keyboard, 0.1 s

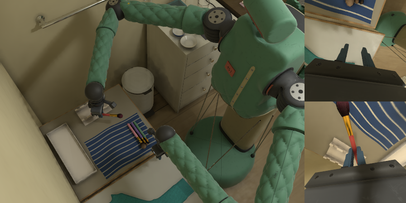R -257 1340 753, 0 100 0, -9 0 -100, 11. L 60 1340 534, 0 100 0, 83 -1 55, 40. Base. Camera 2224, 0 85 53, 100 0 0

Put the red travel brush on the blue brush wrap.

R> d5 s4 q4 x3
